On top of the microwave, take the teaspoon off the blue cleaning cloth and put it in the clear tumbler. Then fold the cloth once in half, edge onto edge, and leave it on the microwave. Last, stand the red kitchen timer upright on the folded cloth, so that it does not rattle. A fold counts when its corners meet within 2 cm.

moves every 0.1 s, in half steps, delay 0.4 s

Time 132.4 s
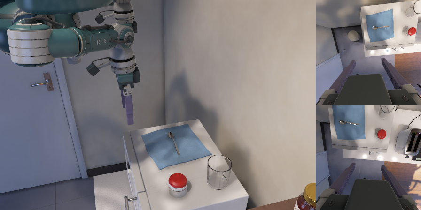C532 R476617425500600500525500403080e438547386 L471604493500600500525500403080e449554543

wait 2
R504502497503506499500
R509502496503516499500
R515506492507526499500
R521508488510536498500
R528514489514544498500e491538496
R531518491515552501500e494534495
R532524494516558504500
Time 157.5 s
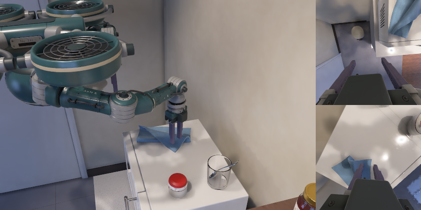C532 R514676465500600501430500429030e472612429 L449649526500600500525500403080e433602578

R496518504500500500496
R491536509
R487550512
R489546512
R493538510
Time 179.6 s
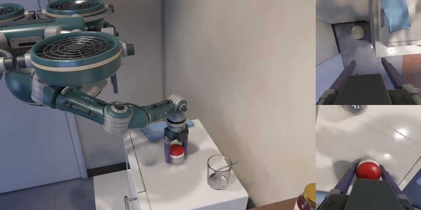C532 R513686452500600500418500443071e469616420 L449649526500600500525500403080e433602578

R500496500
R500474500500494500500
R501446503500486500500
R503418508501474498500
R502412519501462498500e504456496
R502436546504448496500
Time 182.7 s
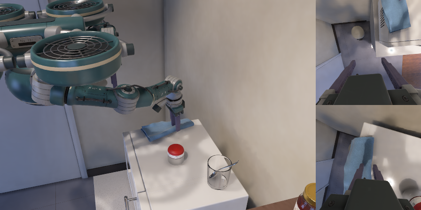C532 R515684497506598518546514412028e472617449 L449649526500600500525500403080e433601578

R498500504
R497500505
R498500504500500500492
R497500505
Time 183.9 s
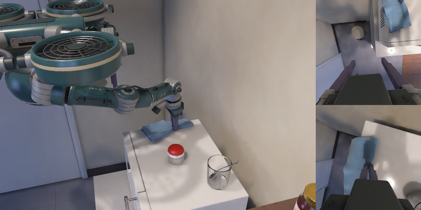C532 R515687499506598519546514412005e471619450 L449649526500600500525500403080e433601578

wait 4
R501498489500504500500e505494487
R500496478500508500500e506492470
R502496465500512500500
R502498461500514500500
R504500457500516500500
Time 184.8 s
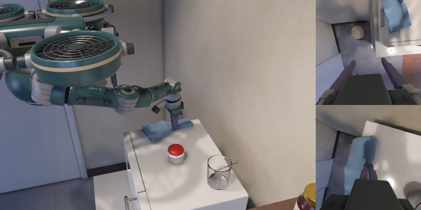C532 R515687499506598519546514412005e471619450 L449649526500600500525500403080e433601578

R502502456500516500500
R504502457500516500500
R504502457499516502500
R502500461499514502500
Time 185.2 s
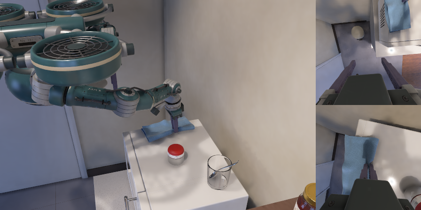C532 R515686494508598518540514409005e472618444 L449649526500600500525500403080e433601578

R502500465500512500500
R502500479
hold
hold
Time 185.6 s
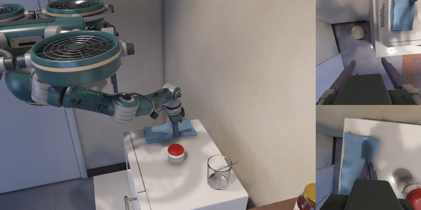C532 R516686486510598517530514406005e472618436 L449649526500600500525500403080e433601578

hold
R500500496500500500519
R501498494
R503498490
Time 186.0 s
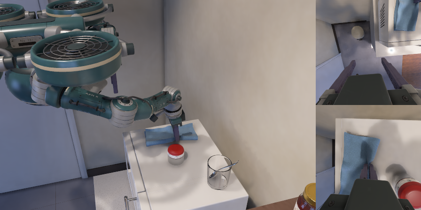C532 R516686481511598517525514404005e471618431 L449649526500600500525500403080e433601578

R502494492499502502500
R501476494496502503500
R500452496493502505540
R497432483489502508540
R494428459487504509540
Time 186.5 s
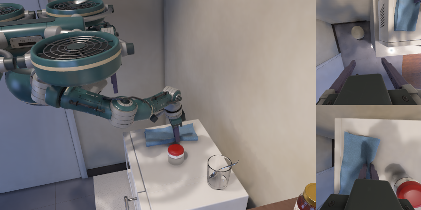C532 R516686480511598517525514404015e471618431 L449649526500600500525500403080e433601578

R491444428487504509539
R491464406487504509500
R491480402487502507500e489480447
R490486412490502506500e489480454
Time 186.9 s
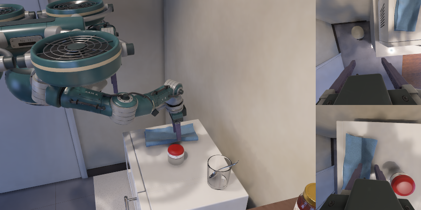C532 R516678478508599513524511403042e472614431 L449649526500600500525500403080e433601578

R492490431493502505500e490488466
R496492451496502504500
R497496474496500503500
hold
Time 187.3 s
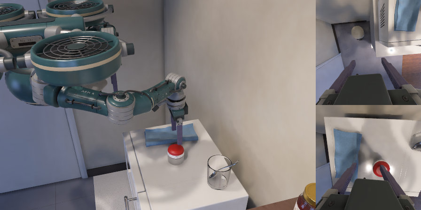C532 R515670462503600504521503402078e471609423 L449649526500600500525500403080e433602578

hold
hold
R500524500
R500548500
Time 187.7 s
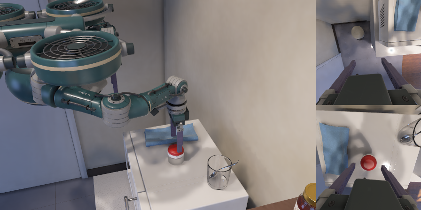C532 R514668452500600501520501402080e469607417 L449649526500600500525500403080e433601578

R498568499
R500570500
R500562500
R500550500
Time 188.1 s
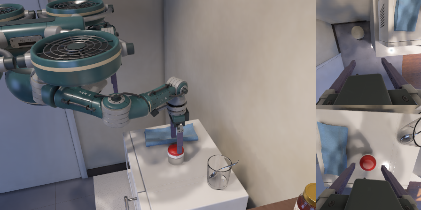C532 R514671452500600500520500402080e470608418 L449649526500600500525500403080e433601578

R500528500
hold
hold
hold
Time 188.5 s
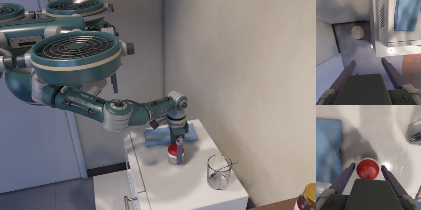C532 R513683452500600500520500402080e469614419 L449649526500600500525500403080e433601578

R500500500500500500468
hold
hold
hold
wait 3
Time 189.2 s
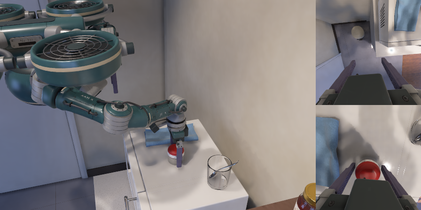C532 R513686452500600500520500402080e469615420 L449649526500600500525500403080e433601578

hold
hold
hold
R499478511
